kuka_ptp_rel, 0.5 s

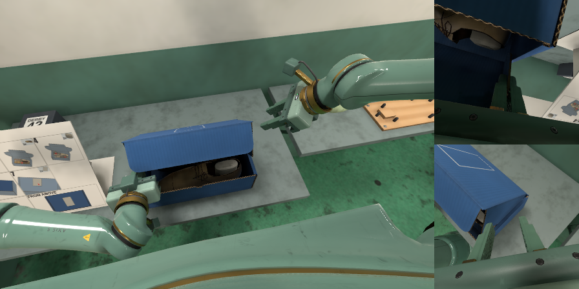R joints 100 71 -119 130 76 -44 23, 398 -216 270, 40 43 -81, 82 -57 10, 42. L joints 54 37 -116 124 14 -119 156, 374 151 165, 91 3 -42, -6 100 -5, 3. Torso joints 498. Base. Head -12 57. Camera 91 -14 672, 53 -11 -84, -20 -98 0

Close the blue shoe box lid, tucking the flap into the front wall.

R: PTP_REL {A1 6.53, A2 -11.71, A3 -0.19, A4 -6.13, A5 25.87, A6 -8.61, A7 -17.95}
R: GRIP(47.6)
L: PTP_REL {A1 -0.21, A2 -0.19, A3 -0.19, A4 -0.48, A5 -0.27, A6 0.18, A7 0.20}
L: GRIP(4.0)
SET_torso({t1 2.7})
